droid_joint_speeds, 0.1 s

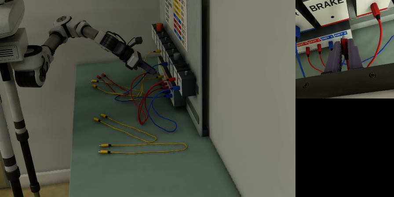R joints -70 105 78 133 118 66 -72, 750 -3 202, 77 -4 -64, -5 -100 0, 13. Torso joints 605. Base. Camera 531 -1659 871, 10 90 -43, 99 -14 -6

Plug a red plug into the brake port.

[0.21, 0.00, 0.23, -0.36, 0.13, -0.14, 0.01, 1.00, 0.007, 0.000, 0.000, 0.00]
